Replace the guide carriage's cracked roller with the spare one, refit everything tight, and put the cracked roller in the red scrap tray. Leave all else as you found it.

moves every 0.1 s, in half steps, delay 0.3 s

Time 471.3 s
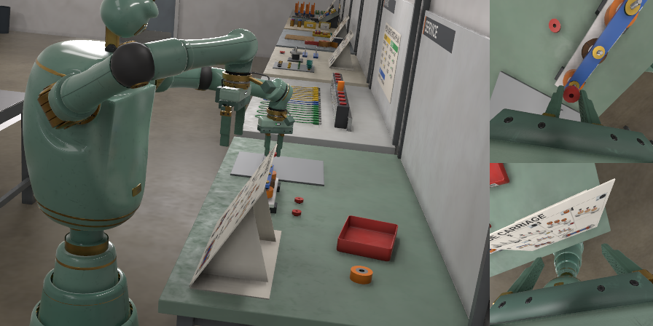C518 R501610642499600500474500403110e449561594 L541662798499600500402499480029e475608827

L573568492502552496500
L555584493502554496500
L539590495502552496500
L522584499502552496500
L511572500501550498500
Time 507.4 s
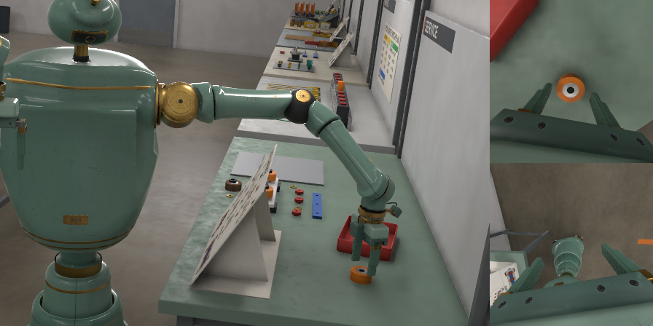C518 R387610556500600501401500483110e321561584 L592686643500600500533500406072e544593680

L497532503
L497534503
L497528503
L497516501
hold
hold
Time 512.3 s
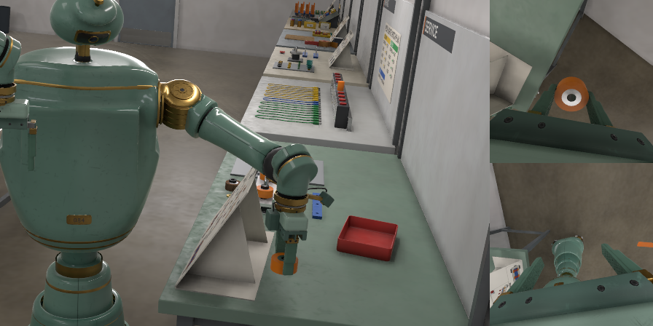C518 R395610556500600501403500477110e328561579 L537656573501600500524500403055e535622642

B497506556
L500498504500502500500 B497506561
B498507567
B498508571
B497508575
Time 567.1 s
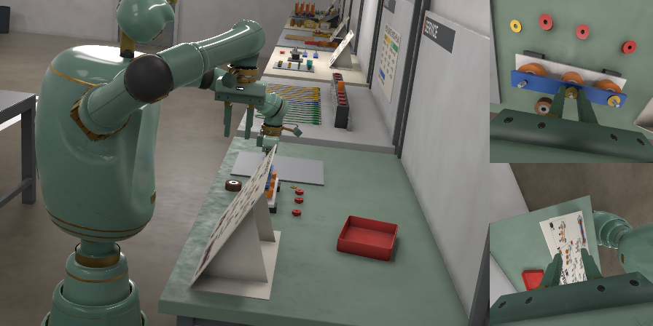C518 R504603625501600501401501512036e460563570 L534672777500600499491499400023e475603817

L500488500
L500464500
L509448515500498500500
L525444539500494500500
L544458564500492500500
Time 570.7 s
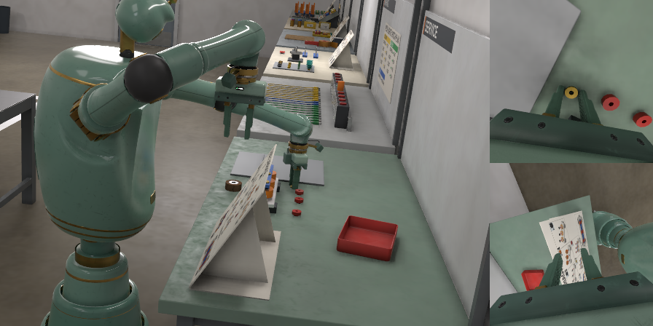C518 R504603625501600501401501512036e460563570 L560695813500600500520500402029e493617798

L498498499500500500484
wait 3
L500500500
hold
L500494500
L498484499
L496462498500502500500
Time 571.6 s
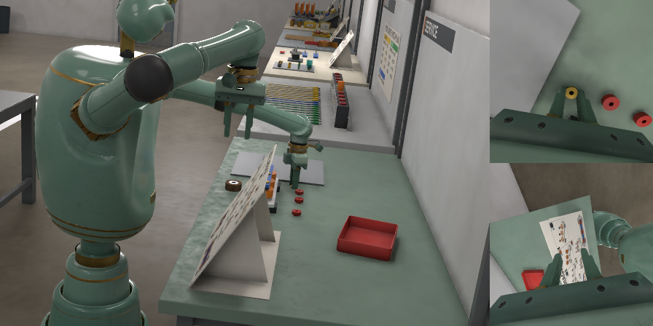C518 R504603625501600501401501512036e460563570 L560695813500600500520500402022e493617799

L492432499500506500500
L483412493498512499500
L470404483498516499500
L453410471499518502500
L440422463499520502500
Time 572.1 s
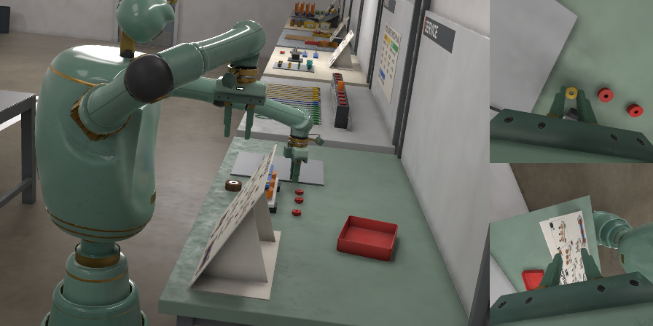C518 R504603625501600501401500512036e460563570 L559684812501600500517500401022e488610806

L430440459498520504500
L424464459498520504500
L433490463499518502500
L453514473499514502500
L471526486
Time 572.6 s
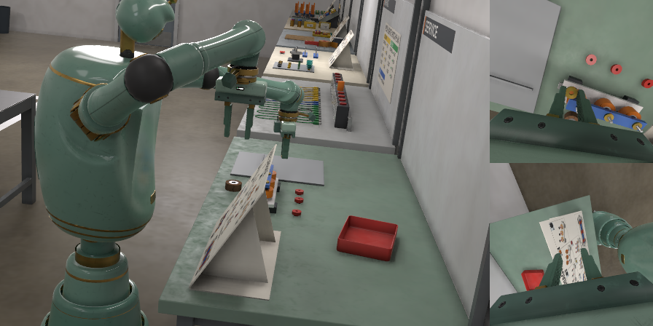C518 R504603625501600501401500512036e460563570 L545664803501600500499500400022e472602819

L489522495e497500501
L499512497e503496499
L499504497500502500500
L498500499
hold
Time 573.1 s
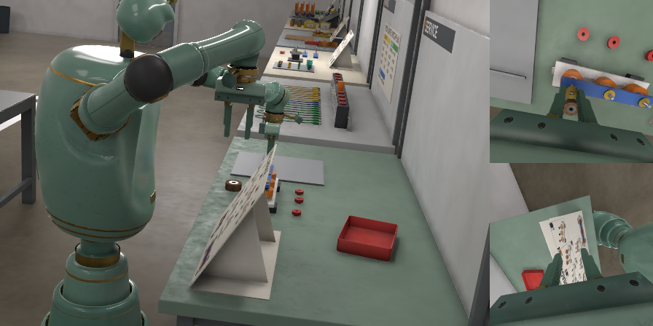C518 R504603625501600501401501512036e460563570 L536667799500600500491500400022e468601821

hold
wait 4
L500500500
L500504500
L500508500
L500510500
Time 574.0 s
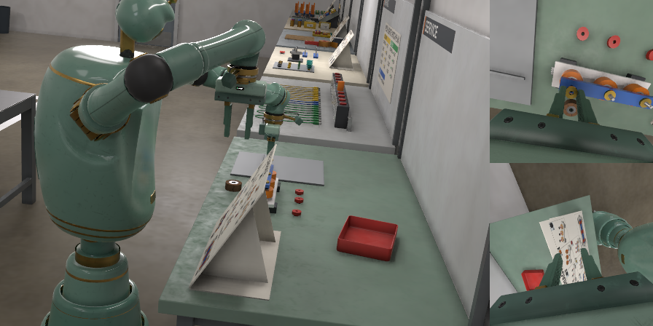C518 R504603625501600501401501512036e460563570 L536667798500600500490500400022e468601821

L500510500
L500510500
L500510500
L500510500
L500510500
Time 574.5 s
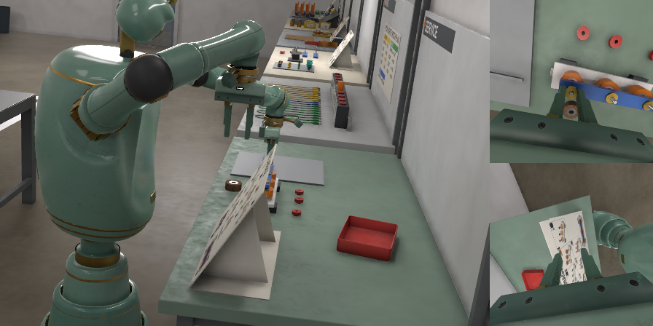C518 R504603625501600501401501512036e460563570 L536670798500600500490500400022e468602821

L500512500
hold
L500500500
hold
hold
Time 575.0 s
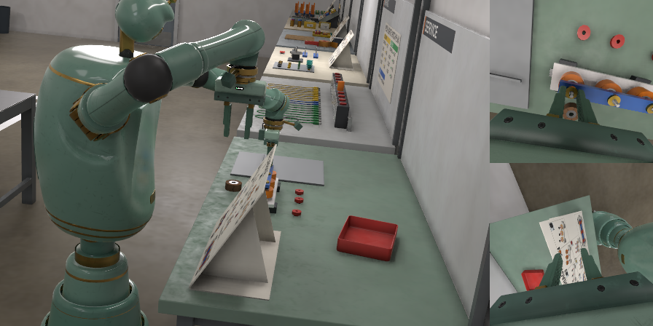C518 R504603625501600501401501512036e460563570 L536672799500600500490500400022e469603820

hold
hold
hold
L500500500500500500517
hold
hold
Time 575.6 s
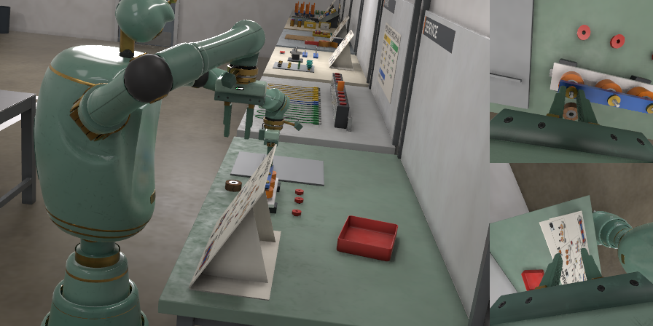C518 R504603625501600501401501512036e460563570 L536672798500600500490500400022e469603820

hold
L498496499
L498490499498500499500
L500480500
L500468500
L503462499500492500506
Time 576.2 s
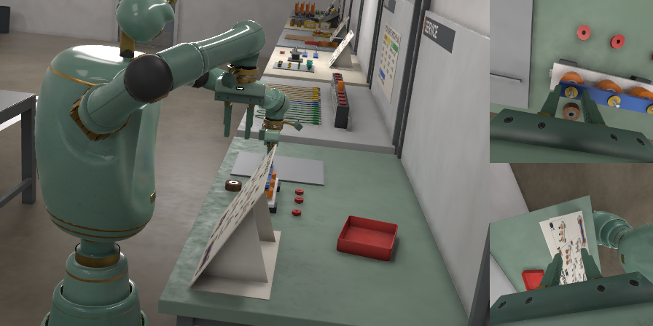C518 R504603625501600501401501512036e460563570 L536672798500600500490500400039e468603821

L514458497499472502500
L532464496499446502500
L553484492500418500500
L567504490502398501500
L572524489502388501500e567500455
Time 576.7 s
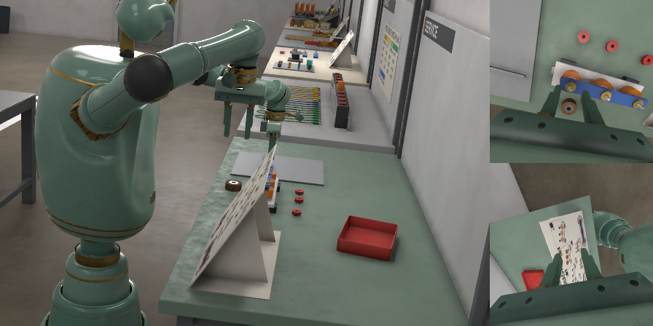C518 R504603625501600500401501512036e460563570 L538662798500600498505498400039e471600819

L567542491500388500500e562506452
L559556495500388500500e555516452
L548564494503388499500e548522453
L536568496503388499500e538526457
L528564497501390498500e529526462
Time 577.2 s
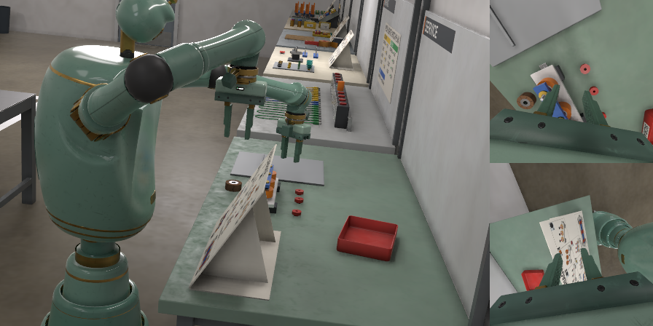C518 R504603625501600500401501512036e460563570 L556668795500600498586499449045e488602807

L516558498501390498500e521522470
L506546501502396501500e514516478
L502530501500416500500
L500518500501442498500
L500508500501472498500
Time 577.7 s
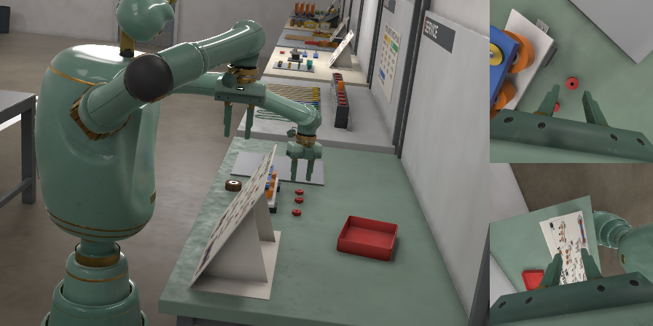C518 R504603625501600500401501512036e460563570 L564685794500600499587500549045e496608798

hold
L500500500500500500500
hold
hold
L497512501
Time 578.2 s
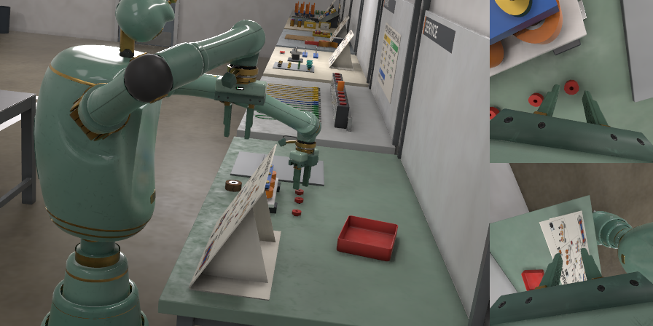C518 R504603625501600501401501512036e460563570 L565688794501600500564500577045e496609797

L497524503
L497528503
L497524501
L498512499
hold
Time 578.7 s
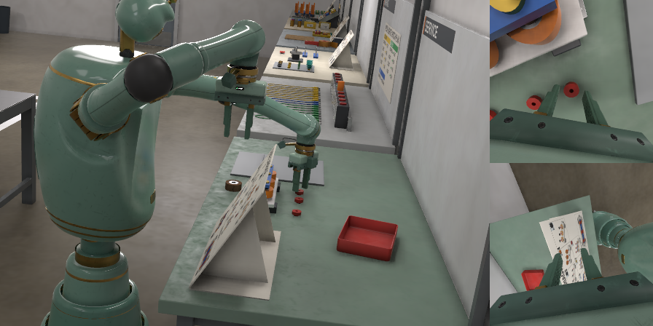C518 R504603625501600501401501512036e460563570 L564692794500600500564500577045e496612796

hold
L500500500500500500475
hold
hold
hold
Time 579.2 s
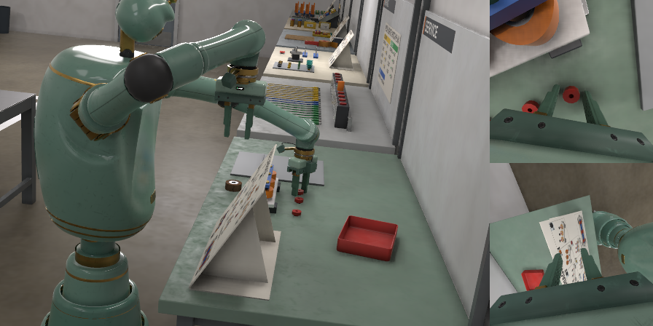C518 R504603625501600501401501512036e460563570 L564694794501600500564500577045e496613795

L497496501
L497488501
L500476500502496501500
L498458499502476501500
L493442501500452500500
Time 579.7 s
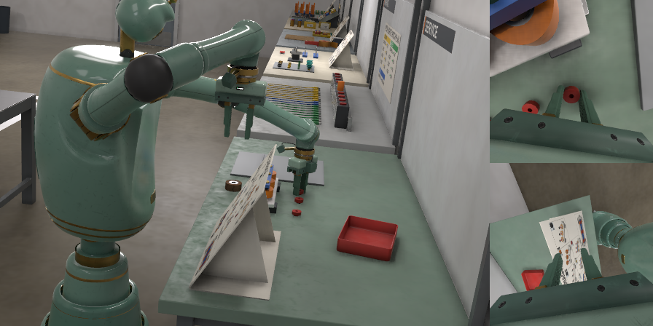C518 R504603625501600501401501512036e460563570 L564694795500600500564500577029e496612796

L486434503500424500500e486452529
L481428503499400502500e479444528
L472428503497390501500
L464432502497386501500
L455438503499386502500
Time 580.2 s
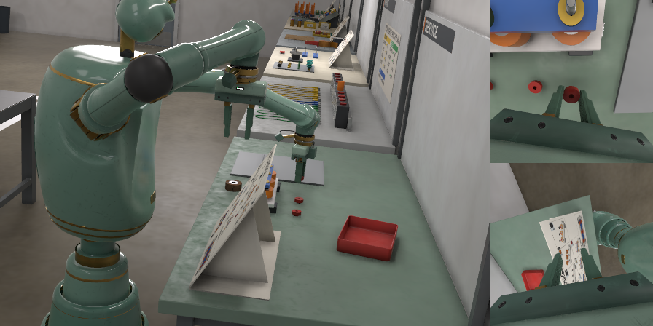C518 R504603625501600501401500512036e460563570 L562678795500600501515499599029e493601802

L447446506499388502500
L438458508499388502500e446462540
L431470508499388502500
L436486508499388502500e446496536
L447504508499392502500e455512529
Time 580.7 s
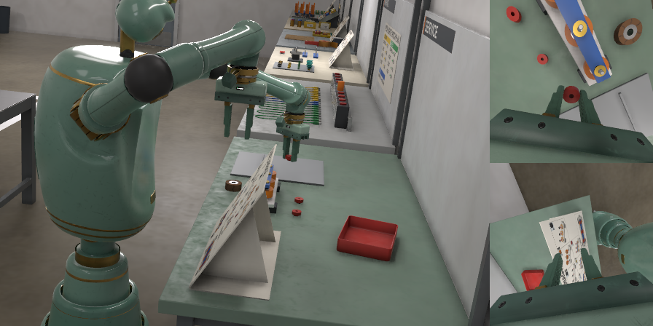C518 R504603625500600501401500512036e460563570 L550663797500600500420500561029e480590813

L465518505499412502500
L480524502500436500500
L489522500500466500500
L494516499
hold
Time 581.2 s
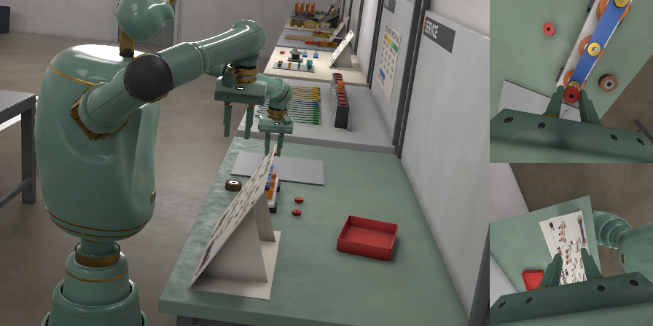C518 R504603625501600501401501512036e460563570 L538665798499600500403499478029e470591819

L498502499500500500500
hold
hold
hold
hold
hold
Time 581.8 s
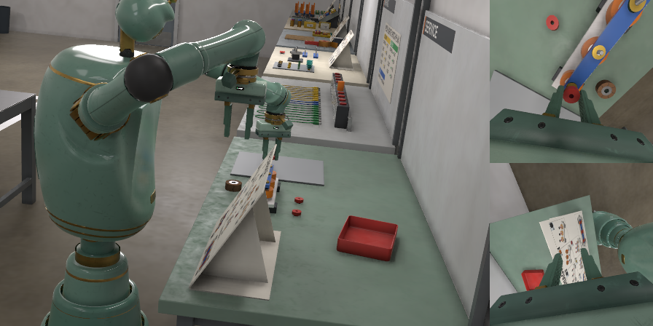C518 R504603625501600501401501512036e460563570 L537667798499600500404499473029e470592820

hold
L497500501
L497504501
L497508501
L499510502
L499510502
L500510500
L498512499
L498510499
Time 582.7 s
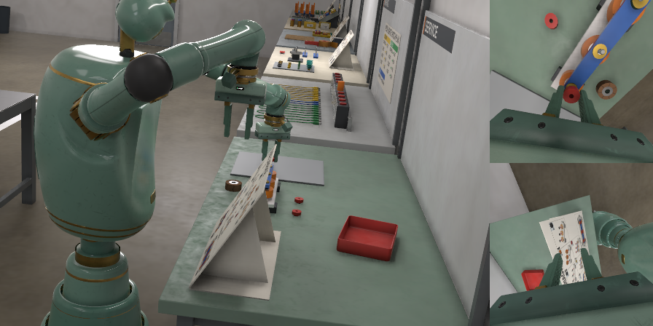C518 R504603625501600501401501512036e460563570 L536669799499600500404499473029e470592820

L500500500
hold
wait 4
L500500500500548500500
L498500499500598500500
L498500499500614500500
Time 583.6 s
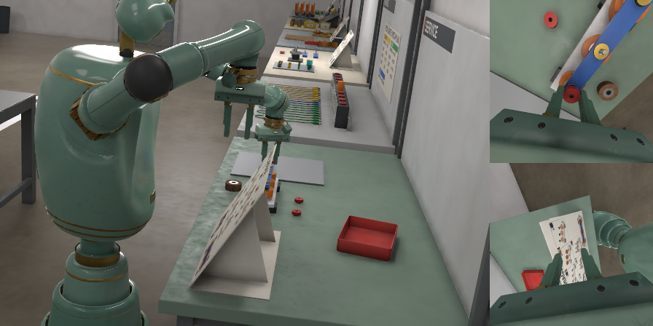C518 R504603625501600501401501512036e460563570 L536671799499600500404499473029e471593819

L498500499500614500500
L498500499500616500500
L498500499500618500500e500502500
L498500499500618500500
L498500499500614500500
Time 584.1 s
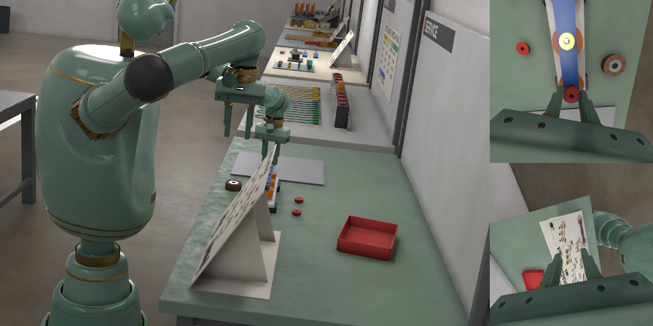C518 R504603625501600501401501512036e460563570 L537671798500600500419500559029e470595820

L498500499500616500500
L498500499500616500500
L498500499500616500500
L498500499500618500500e500498500
L498500499500618500500
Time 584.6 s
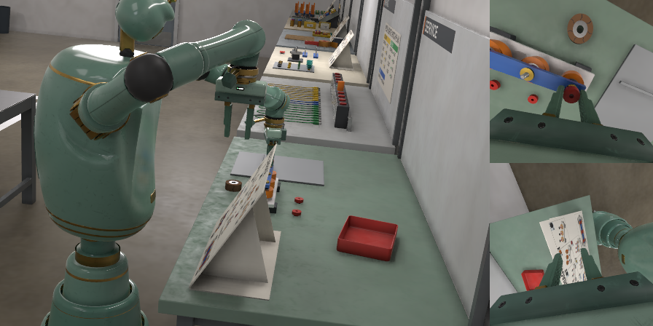C518 R504603625501600501401500512036e460562570 L536671798500600501516499599029e469597820

L498500499500616500500
L498498499500616500500
L497498501500616500500
L499498502500616500500
L499498502500616500500
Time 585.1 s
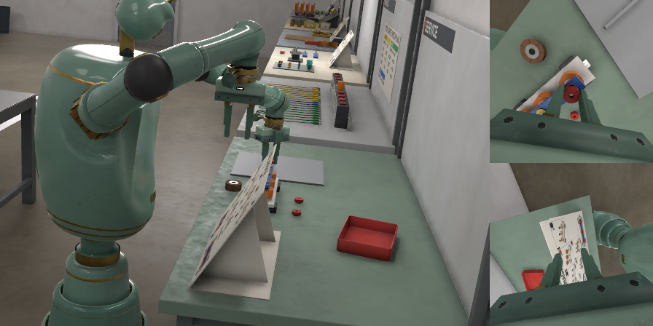C518 R504603625501600501401501512036e460562569 L536671798501600500595499530029e469598820

L499498502500616500500
L500498500500616500500e500500500
L500498500500616500500
L500498500500616500500
L500498500500616500500
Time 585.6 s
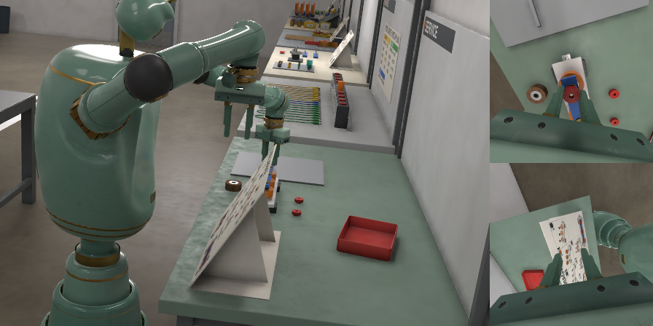C518 R504603625501600501401501512036e460562569 L536671798500600499570499429029e469600820

L500498500500616500500
L500498500500616500500e500500500
L500498500500600500515
L500498500500518500511
L498500499500430500500
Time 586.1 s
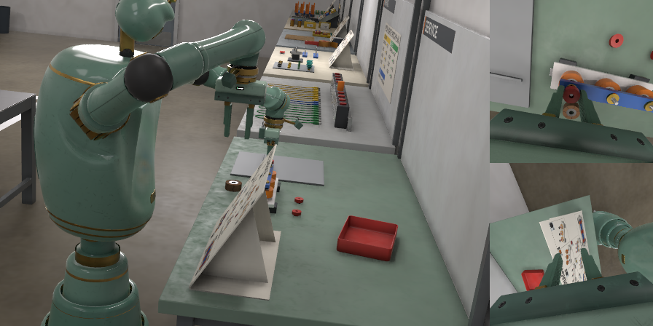C518 R504603625501600501401501512036e460562570 L536671799499600500468499405029e469601820

L498502499500390500500
L497500501500384500500
L500498500500384500500e500490500
L500498500500382500500
L500498500500382500500
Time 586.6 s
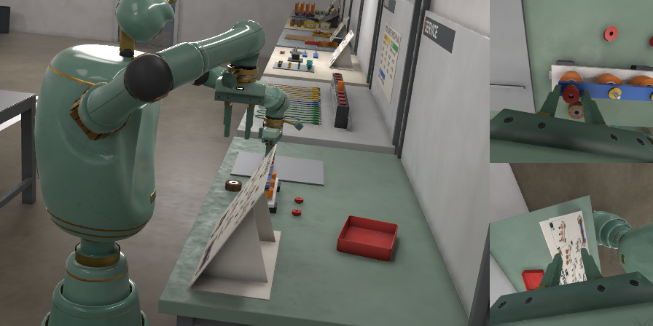C518 R504603625501600501401501512036e460562570 L536671798500600499496499400040e469601820

L498498499500382500500
L498498499502384501500
L498498499502384501500e503490499
L500498500500384500500
L500498500500382500500
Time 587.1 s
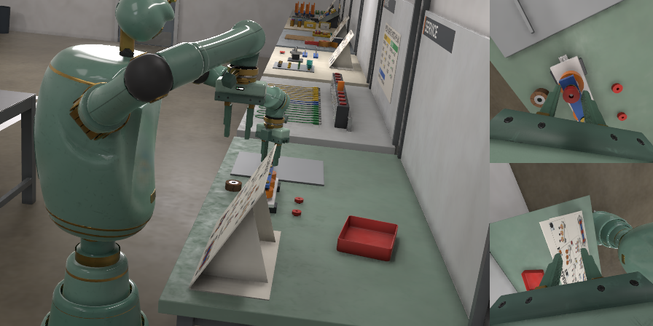C518 R504603625501600500401501512036e460562570 L536671798500600499588499452040e469599820

L498500499500382500500
L498498499500382500500
L499498502500384500500e503490499
L499498502500384500500
L500498500500382500500
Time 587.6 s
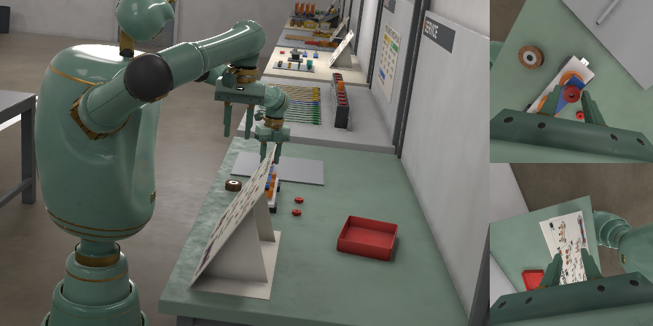C518 R504603625501600501401501512036e460562570 L536671797500600500582499557040e469598820

L498498499500384500500
L500498500500384500500
L500498500500384500500
L498498499500384500500e503488499
L498498499500384500500
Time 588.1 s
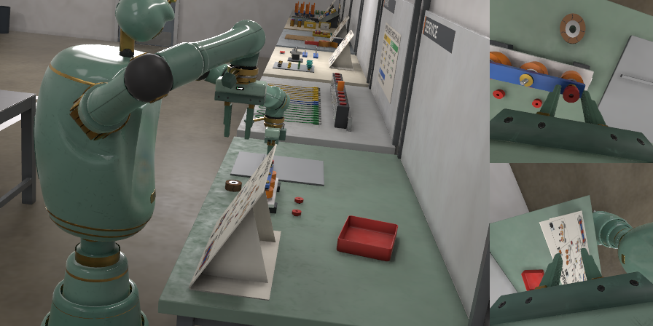C518 R504603625501600501401501512036e460562570 L536670798500600501486499599040e470596820

L500498500500382500500
L500498500500382500500
L498498499500384500500
L498500499500400500480
L498500499500482500500e500496500
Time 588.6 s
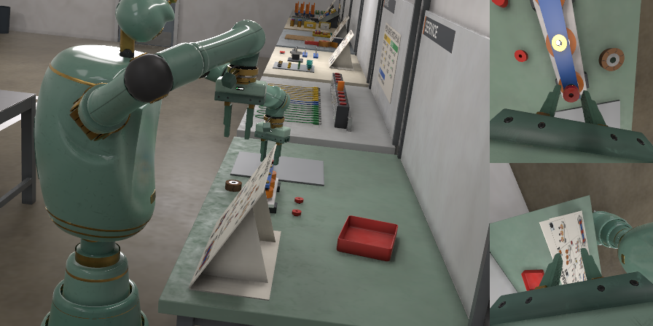C518 R504603625501600501401501512036e460563570 L537670798499600500405499532040e470594820

L500498500500570500500
L498500499500610500500
L500500500498616499500
L500500500500618500500e500502500
L500500500500616500500
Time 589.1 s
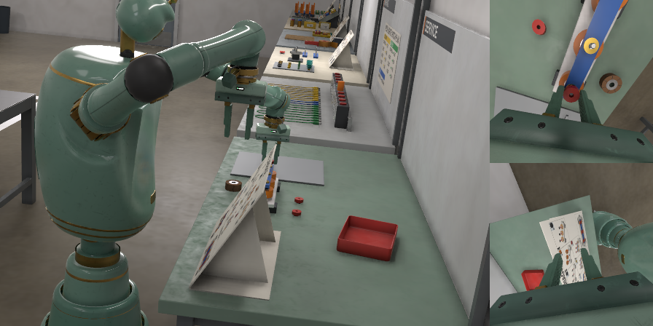C518 R504603625501600501401500512036e460563570 L537670798499600500401499516029e470594820

L500498500500618500500
L500498500500618500500
L500498500498616499500
L500498500498618499500
L500498500500618500500e500500500
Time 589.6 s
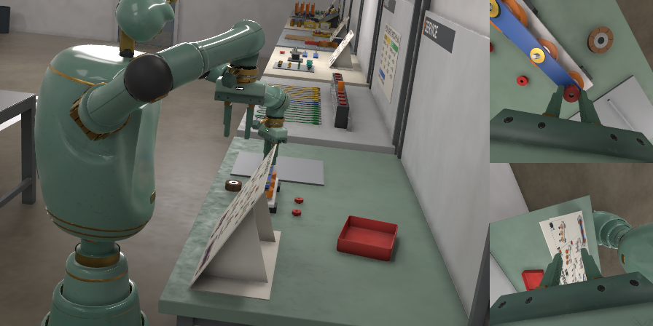C518 R504603625501600501401501512036e460563570 L537670798499600501470499595029e470596820

L500498500500616500500
L500498500500616500500
L500498500500616500500
L500498500500616500500
L500500500500616500500
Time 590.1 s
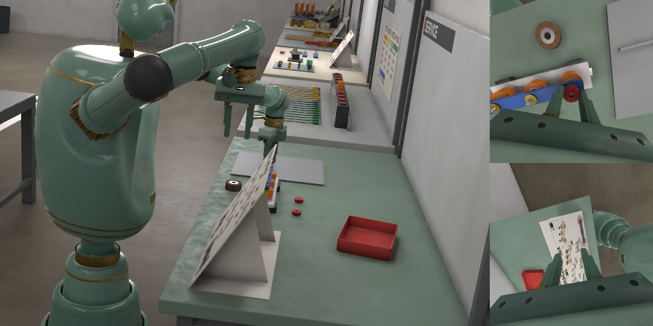C518 R504603625501600501401501512036e460563570 L536670798500600501572499569029e469597820

L500500500500618500500e500500500
L500498500500618500500
L500498500500616500500
L499498502500616500500
L500498500500618500500
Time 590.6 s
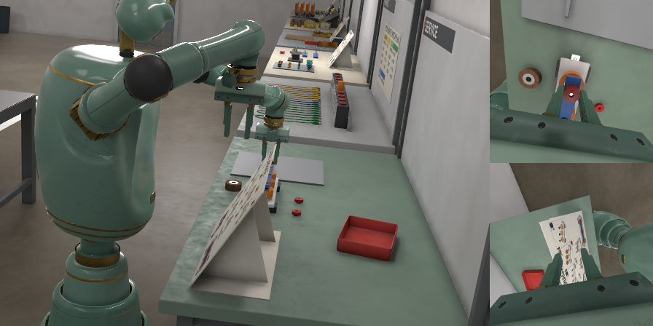C518 R504603625501600501401501512036e460562570 L536670798501600500594500466029e469599820

L500500500500618500500
L500500500500618500500e503500499
L500500500500616500500
L500500500500616500500
L500500500500608500500
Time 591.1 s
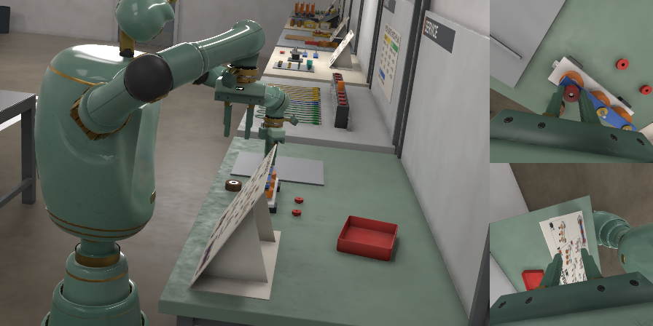C518 R504603625501600501401501512036e460563570 L536670798500600499512499401029e469600820

L500500500500568500500
L500500500500524500500
L500500500500504500500
hold
L500500500500492500514
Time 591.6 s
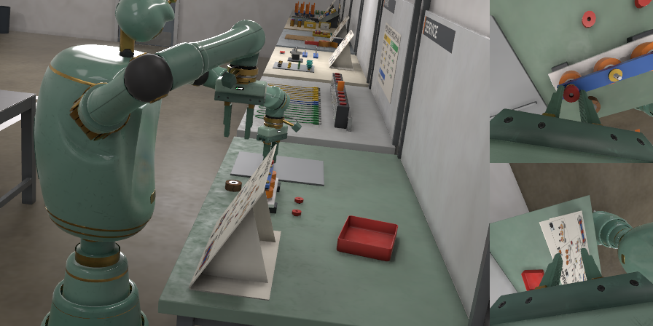C518 R504603625501600501401501512036e460563570 L536670799500600499433499425029e469601821

L500500500500450500510
L500498500500406500500
L498498499500388500500e503490499
L497498501500384500500
L497500501500384500500
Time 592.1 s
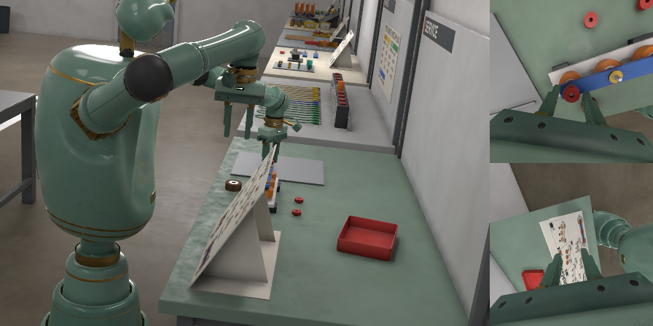C518 R504603625501600501401501512036e460563570 L536670799500600499454499411039e469601821

L498500499500382500500
L500498500502382501500
L500498500501382503500
L500500500500384500500e503490499
L500500500500382500500
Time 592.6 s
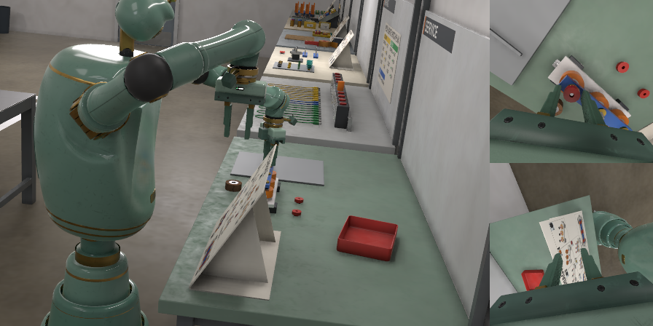C518 R504603625501600500401501512036e460562569 L536670798501600499559499419039e469600820

L498498499500382500500
L498500499500382500500
L498500499500382500500
L500500500500384500500e503490499
L500498500500384500500
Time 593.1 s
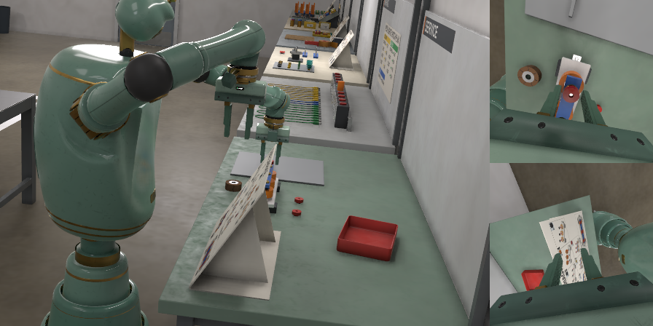C518 R504603625501600501401501512036e460562569 L536670798500600500599500517039e469598820

L500498500500384500500
L498500499500382500500
L498500499500382500500
L498498499500382500500
L498498499500384500500e503488499
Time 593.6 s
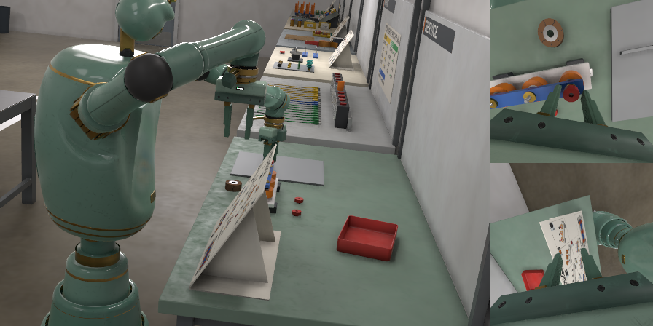C518 R504603625501600501401501512036e460562569 L536670798500600501529499596039e470597820

L500498500500382500500
L500498500500384500500
L497500501500384500500
L499500502500384500500
L500498500500384500500
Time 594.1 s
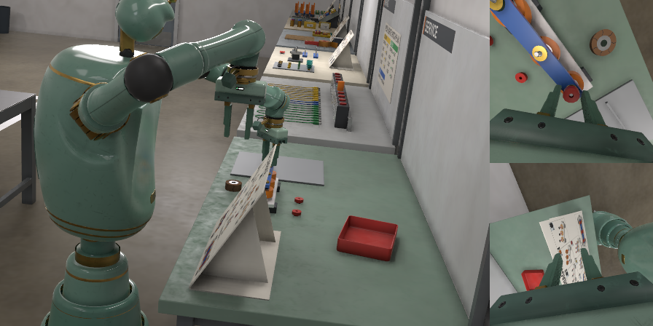C518 R504603625501600501401501512036e460562570 L537670798499600501427499568039e470595820

L501498498500400500480e503490499
L498498499500478500500
L500498500500566500500
L500498500498606499500
L500498500498612499500
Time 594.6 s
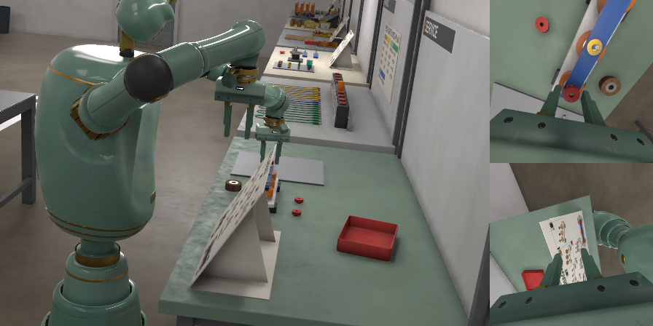C518 R504603625501600500401500512036e460563570 L536671798499600500402499478028e471593820

L498498499500614500500e497502501
L498498499500614500500
L498498499500612500500
L498498499500612500500
L498498499500614500500
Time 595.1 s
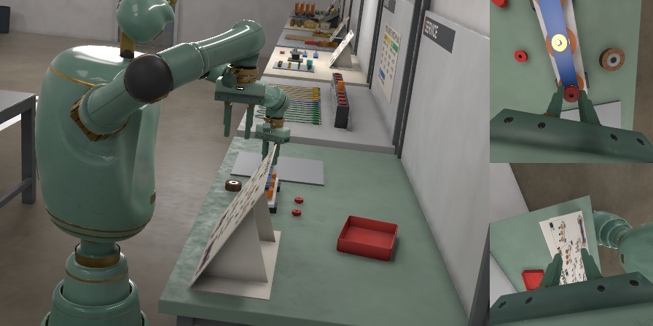C518 R504603625501600501401501512036e460563570 L537671798499600500428499569027e470595820

L498498499500614500500e497500501
L498498499500612500500
L498498499498612499500
L498498499498612499500
L497498501500612500500
